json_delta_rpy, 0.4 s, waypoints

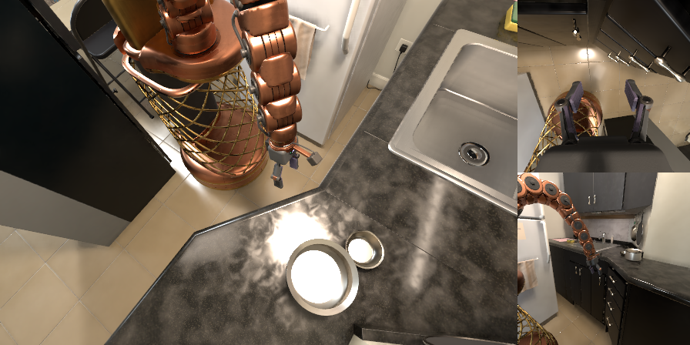R 574 -217 801, 24 -17 -96, -1 -99 17, 70. Camera 707 -469 1466, -28 29 -91, 81 58 -6

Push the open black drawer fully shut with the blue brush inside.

{"arm": {"position": {"x": -3.9, "y": 1.8, "z": 5.9}, "rotation": {"roll": 1.4, "pitch": 1.8, "yaw": 0.0}, "grip": 1.00}}
